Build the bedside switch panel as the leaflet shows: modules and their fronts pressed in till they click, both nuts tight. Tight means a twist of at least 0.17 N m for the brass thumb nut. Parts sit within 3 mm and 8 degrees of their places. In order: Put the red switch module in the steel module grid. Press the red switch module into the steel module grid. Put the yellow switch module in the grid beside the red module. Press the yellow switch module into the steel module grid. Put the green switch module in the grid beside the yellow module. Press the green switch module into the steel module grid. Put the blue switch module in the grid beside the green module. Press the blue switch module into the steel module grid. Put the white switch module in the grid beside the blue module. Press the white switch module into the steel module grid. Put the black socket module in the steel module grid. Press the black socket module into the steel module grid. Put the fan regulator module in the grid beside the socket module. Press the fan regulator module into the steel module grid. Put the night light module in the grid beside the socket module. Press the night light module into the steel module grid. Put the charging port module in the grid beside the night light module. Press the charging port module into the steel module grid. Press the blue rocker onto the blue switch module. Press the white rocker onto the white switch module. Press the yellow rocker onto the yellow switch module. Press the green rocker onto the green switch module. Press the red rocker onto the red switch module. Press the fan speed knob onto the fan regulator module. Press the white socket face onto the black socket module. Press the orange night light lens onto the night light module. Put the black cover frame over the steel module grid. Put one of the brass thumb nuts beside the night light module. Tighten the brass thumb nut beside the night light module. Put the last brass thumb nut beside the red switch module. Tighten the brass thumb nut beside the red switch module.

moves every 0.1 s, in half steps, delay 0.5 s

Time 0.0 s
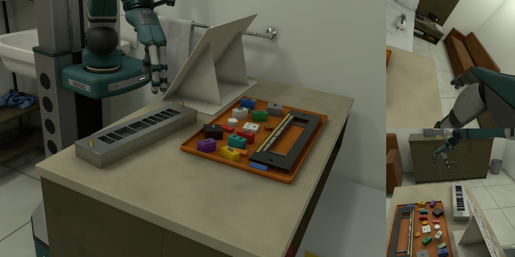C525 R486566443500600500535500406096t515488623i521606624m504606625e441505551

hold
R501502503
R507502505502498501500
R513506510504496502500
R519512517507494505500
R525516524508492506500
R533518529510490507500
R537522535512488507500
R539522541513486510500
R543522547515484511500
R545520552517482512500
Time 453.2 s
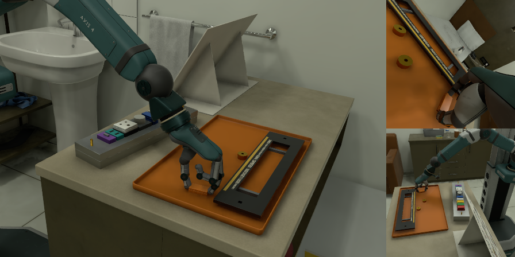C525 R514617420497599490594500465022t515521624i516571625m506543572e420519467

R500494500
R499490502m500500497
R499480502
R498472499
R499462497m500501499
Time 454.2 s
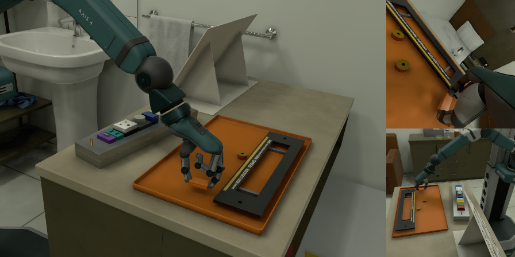C525 R514612420497599490594500465021t515521624i516571625m506543564e419517467

R417480495501508503500
R414488498499506502500
R412490502500508500500
R413488506502508501500
R412490508501508503500
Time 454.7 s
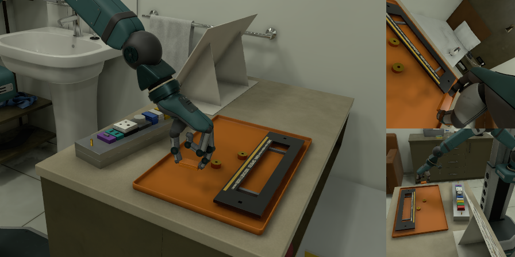C525 R508601419497599490593499463022t515521624i516571625m506544563e413508469

R412494508501508503500
R415498512501508503500
R418500515499506502500
R424502515499506502500
R431502514502506501500
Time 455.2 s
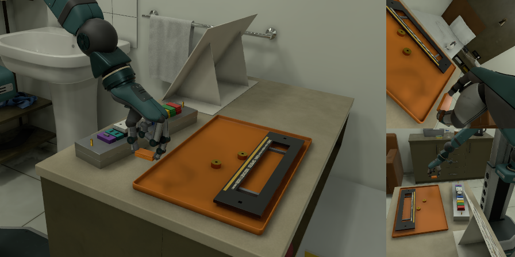C525 R483596419496600491590499456022t515521624i516571625m506544563e399494473

R441502516502506501500
R449502517
R457502514499502502500
R465500511499502502500
R475500507
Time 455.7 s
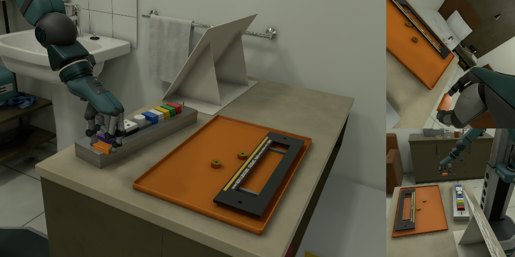C525 R462596423495599491587500451022t515521624i516571625m506544563e386485478

R483500504502502501500
R491500501
hold
hold
hold
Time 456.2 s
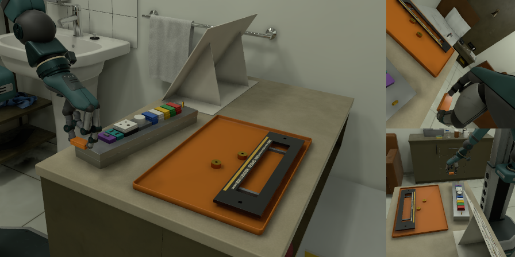C525 R450596427495599491586500448022t515521624i516571625m506544563e378481482

R500500500500500500500 B502500500
B512500500
B526500500
B540500501
B551500501
B558500501
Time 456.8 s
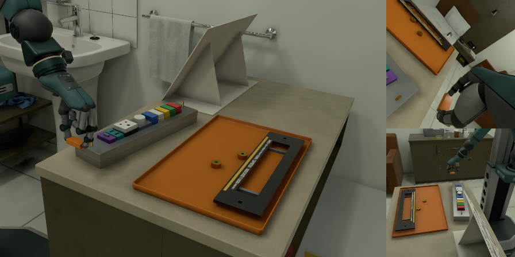C525 R449596428494599492585500447022t515521624i516571625m506544563e377481483

B559500501
B556500501
B548500501
B536500500
B522500500
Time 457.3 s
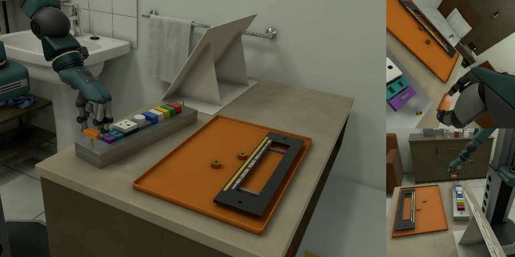C525 R456596441495600492585500448022t515521624i516571625m506544563e384481497

hold
hold
hold
hold
hold
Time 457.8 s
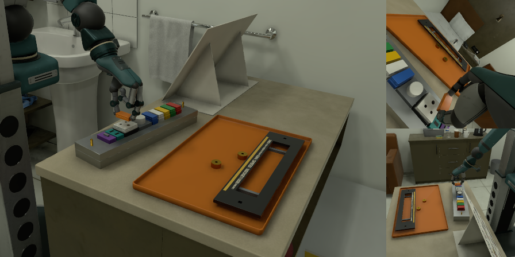C525 R468596466494599491585500448022t515521624i516571625m506544563e396481521

hold
R497502497
R492502492500502500500
R486502487500506500500
R479502482501508498500
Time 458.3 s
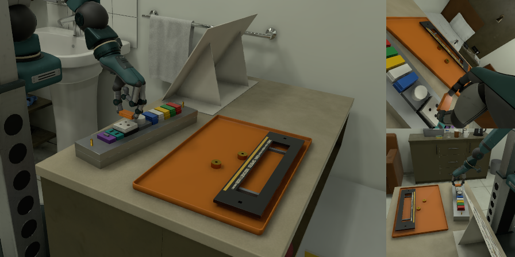C525 R469596468494599492585500448022t515521624i516571625m506544563e397481523

R473504477500510500500
R469504471500510500500
R468508469500510500500
R468512469500510500500
R473518476500508500500
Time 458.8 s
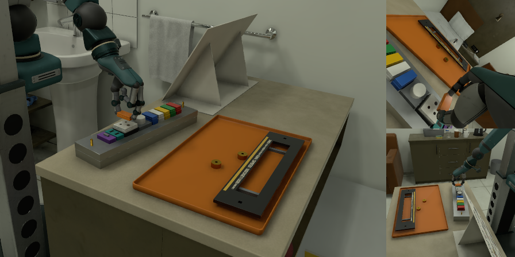C525 R468597466494600492584500446022t515521624i516571625m506544563e397481522

R482524481500506500500
R490522487
R496516494
R499506497
R498502499
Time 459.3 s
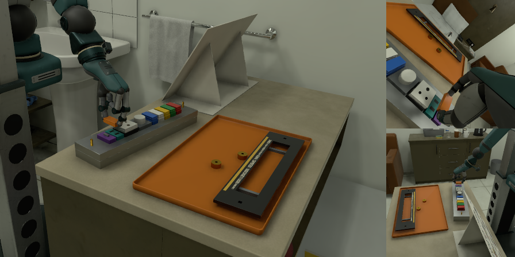C525 R460599459494600493579500439022t515521624i516571625m506544563e396481520

hold
hold
hold
R500500500499498502500
R502500501497496501500
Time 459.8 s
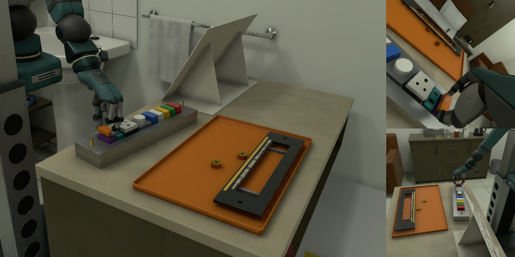C525 R458603457494600493577500436022t515521624i516571625m506544563e397483517

hold
R502500501
R502502501
R502504501
R500504500
R500504500
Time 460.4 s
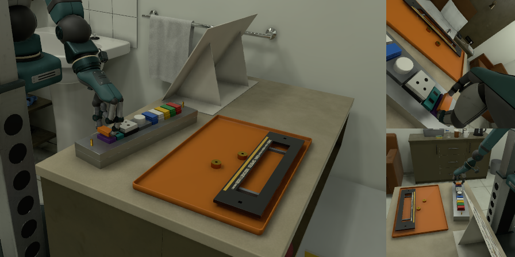C525 R458603457493599492578500438022t515521624i516571625m506544563e398483517

hold
R500502500
hold
R501502498
R501502498
hold
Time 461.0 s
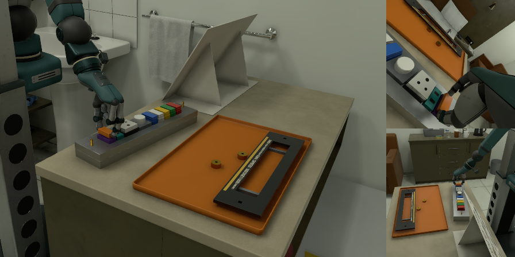C525 R458604457493599492578500438022t515521624i516571625m506544563e398483516

R500502500
hold
R500502500
R500502500
R500504500
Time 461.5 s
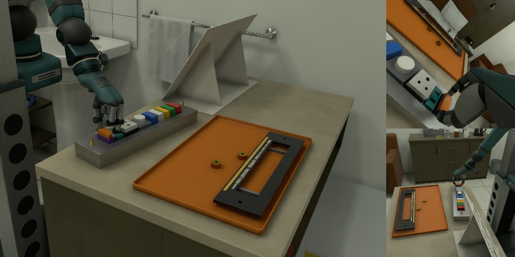C525 R458605457493599492578500438022t515521624i516571625m506544563e399483516

R500504500
R500504500
R500504500
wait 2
R500500500
hold
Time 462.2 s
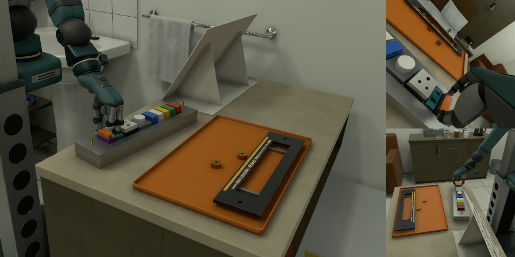C525 R458605457494599491578500438022t515521624i516571625m506544563e399483516

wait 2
Rt501514498i501486497
R500502500t500502500i500498500
Rt500498500i500502500
Rt500497500i500504500
R500502500t500494500i500506500m500500502
Ri500506500m500499506
Rt500497500i500504500m500500506
R500500500m500500506
R500494500m500500505
R503482499m500500504
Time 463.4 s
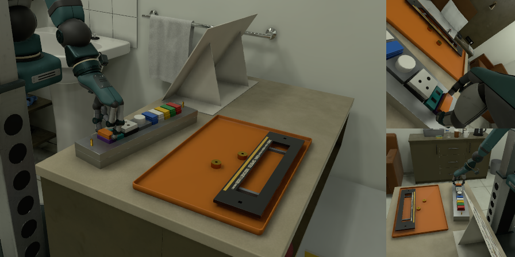C525 R458605457493599491578500438027t515518624i515574625m506544563e399483516

R503468499
R500460500
R497466501m500500501
R500482500
R501494498
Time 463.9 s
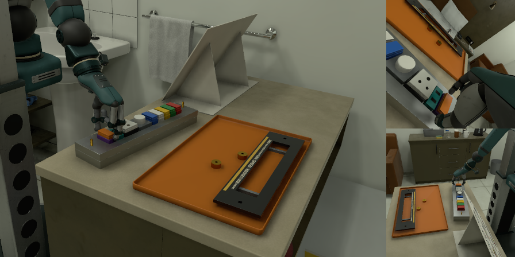C525 R458605457493599492578500438033t515514624i515579625m506544572e399483516

hold
hold
B503500500
B513500500
R501500503 B524500500
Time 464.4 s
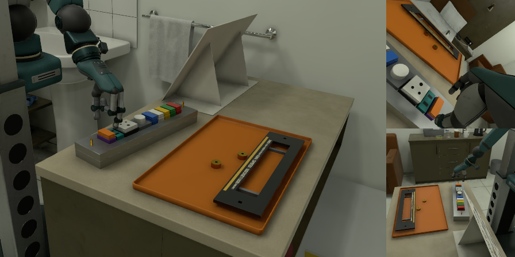C525 R458597457494599491578500438033t515514624i515579625m506544574e395481520

B529500500
B522500500
B509500497
B501500489
B501500476
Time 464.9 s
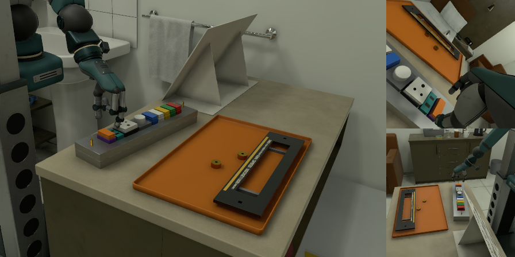C525 R459597458494599492578500438033t515514624i515579625m506544574e396481522

B503500462
R500500500 B504500450
B505500440
B506500432
B506500426
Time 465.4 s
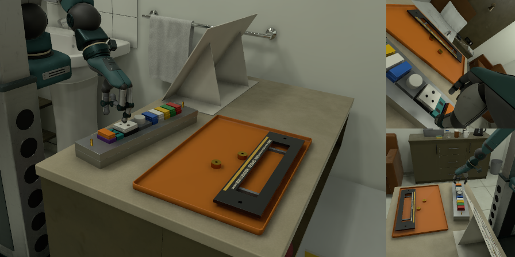C525 R461597464493599492577500436033t515514624i515579625m506544574e399481529

B506500423
B506500424
B506500426
B506500430
B505500437
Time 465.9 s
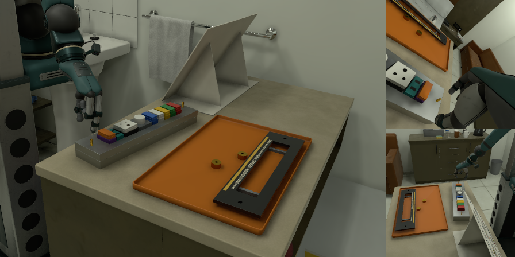C525 R446597449492599493562500422033t515514624i515579625m506544574e399481526

B504500446
B504500457
B503500471
R502500501 B501500484
hold
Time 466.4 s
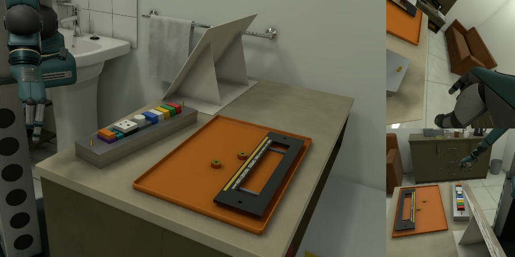C525 R421597436490599496539500408033t515514624i515579625m506544574e396481522

R500500500
hold
hold
hold
hold
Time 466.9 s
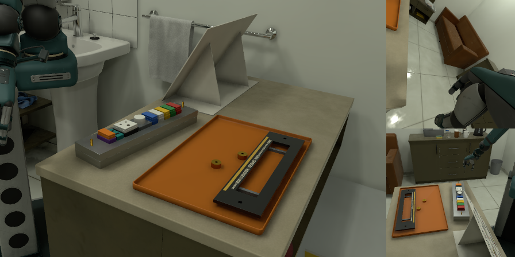C525 R410597432490599497528500404033t515514624i515579625m506544574e395481520

Rt500497501i500504501m500500504
Rt500489501i502513501m499501520
Rt500481500i504519500m498522541
Rt500479498i505518499m498555544
Rt500484498i504512499m499553528
Ri502507498m500537508
